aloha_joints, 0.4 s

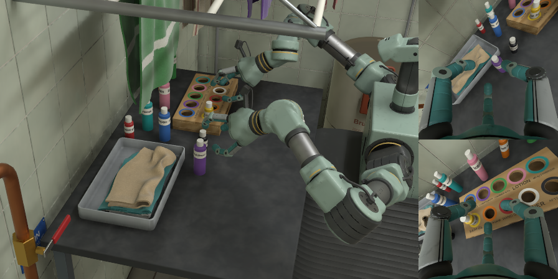R joints 115 29 -89 118 -150 107 23, 557 -79 107, 78 4 -63, -52 -52 -67, 52, tips 0 -34 147, 29 17 146, -30 17 147. L joints 148 68 -115 122 -103 65 -75, 492 265 171, 74 -36 -57, -44 -90 0, 54, tips 0 35 147, 30 -17 146, -30 -18 147. Torso joints 11. Base. Camera 225 1485 1027, 19 -80 -57, -97 -25 3
[2.577, 1.195, -2.006, 2.138, -1.796, 1.135, -1.300, 0.38, 0.000, 0.035, 0.147, 0.030, -0.017, 0.146, -0.030, -0.018, 0.147, 2.011, 0.504, -1.555, 2.064, -2.611, 1.868, 0.408, 0.36, 0.000, -0.034, 0.147, 0.029, 0.017, 0.146, -0.030, 0.017, 0.147, 0.011, 0.000, 0.000, 0.000]

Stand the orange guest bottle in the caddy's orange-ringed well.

[2.577, 1.196, -2.007, 2.138, -1.796, 1.135, -1.300, 0.38, 0.000, 0.034, 0.147, 0.031, -0.017, 0.146, -0.030, -0.018, 0.147, 1.999, 0.557, -1.647, 1.975, -2.711, 1.803, 0.433, 0.37, 0.000, -0.034, 0.147, 0.029, 0.017, 0.146, -0.030, 0.017, 0.147, 0.011, 0.000, 0.000, 0.000]
